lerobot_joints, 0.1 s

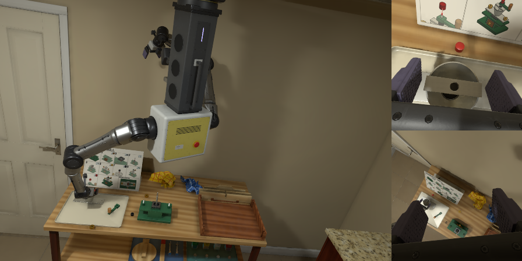R joints 142 14 -85 78 -75 100 58, 450 -10 997, 58 5 -81, 14 -99 4, 94. L joints 40 54 -117 72 -96 -38 -10, 388 399 87, 72 -42 -56, -51 -86 0, 94. Torso joints 774. Base. Camera -1129 753 1315, 72 -55 -42, -54 -82 16
{"right_j1.pos": 142.2, "right_j2.pos": 14.0, "right_j3.pos": -85.1, "right_j4.pos": 77.7, "right_j5.pos": -74.7, "right_j6.pos": 99.5, "right_j7.pos": 58.3, "right_grip.pos": 100, "left_j1.pos": 39.7, "left_j2.pos": 54.2, "left_j3.pos": -117.4, "left_j4.pos": 72.1, "left_j5.pos": -95.8, "left_j6.pos": -38.1, "left_j7.pos": -9.8, "left_grip.pos": 100, "t1.pos": 773.6, "forward.pos": 0.0, "left.pos": 0.0, "turn_left.pos": 0.0}

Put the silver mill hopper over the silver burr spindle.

{"right_j1.pos": 142.2, "right_j2.pos": 14.0, "right_j3.pos": -85.1, "right_j4.pos": 77.7, "right_j5.pos": -74.7, "right_j6.pos": 99.5, "right_j7.pos": 58.4, "right_grip.pos": 100, "left_j1.pos": 38.6, "left_j2.pos": 52.0, "left_j3.pos": -117.5, "left_j4.pos": 68.6, "left_j5.pos": -96.5, "left_j6.pos": -39.1, "left_j7.pos": -8.1, "left_grip.pos": 100, "t1.pos": 773.6, "forward.pos": 0.1, "left.pos": 0.0, "turn_left.pos": 0.0}
